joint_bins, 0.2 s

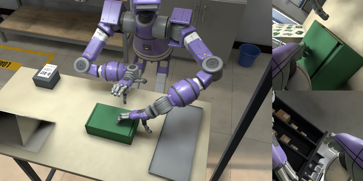R joints 80 27 -92 127 -50 -101 84, 499 -19 974, 89 -5 -46, 46 -3 89, 96, tips 15 -36 106, 21 129 107, 4 130 108, -13 131 104. L joints 117 43 -105 91 123 -33 -75, 564 68 869, 32 -14 -94, 9 99 -12, 96, tips 15 36 107, 22 -131 106, 4 -130 108, -12 -131 105. Torso joints 390. Base. Camera 1225 287 1916, -64 -20 -74, -28 96 -2

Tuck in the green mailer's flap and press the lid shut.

128 128 128 128 128 128 128 255 128 128 128 128 128 128 128 128 128 128 128 128 126 128 128 128 127 129 127 254 128 128 128 127 129 129 128 128 128 128 128 128 128 128 128 128
